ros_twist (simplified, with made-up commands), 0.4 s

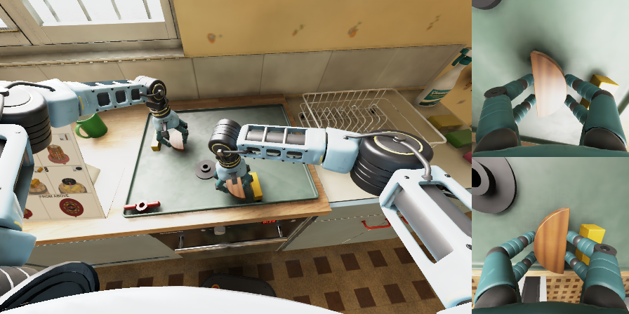R 419 52 948, 3 -7 -100, 33 -94 8, 41, tips 19 -28 130, 19 29 131, -19 29 131, -19 -28 131. L 582 298 946, 3 -8 -100, -35 93 -8, 41, tips 19 27 130, 19 -30 131, -19 -29 131, -19 28 131. Base. Head 7 53. Camera 129 11 1488, 59 7 -81, 12 -99 0

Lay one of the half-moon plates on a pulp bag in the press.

right_twist: {linear: {x: -0.030, y: -0.175, z: 0.204}, angular: {x: 0.01, y: 0.00, z: 0.28}}
right_gripper: {position: 0.026}
right_thumb: {thumb_x: 0.000, thumb_y: 0.000, thumb_z: 0.000}
right_index: {index_x: 0.000, index_y: 0.000, index_z: 0.000}
right_middle: {middle_x: 0.000, middle_y: 0.000, middle_z: 0.000}
right_ring: {ring_x: 0.000, ring_y: 0.000, ring_z: 0.000}
left_twist: {linear: {x: -0.137, y: -0.035, z: 0.185}, angular: {x: 0.06, y: -0.01, z: -1.11}}
left_gripper: {position: 0.026}
left_thumb: {thumb_x: 0.000, thumb_y: 0.000, thumb_z: 0.000}
left_index: {index_x: 0.000, index_y: 0.000, index_z: 0.000}
left_middle: {middle_x: 0.000, middle_y: 0.000, middle_z: 0.000}
left_ring: {ring_x: 0.000, ring_y: 0.000, ring_z: 0.000}
cmd_vel: {linear: {x: 0.000, y: 0.000}, angular: {z: 0.000}}
head: {pan: 0.00, tilt: 0.00}
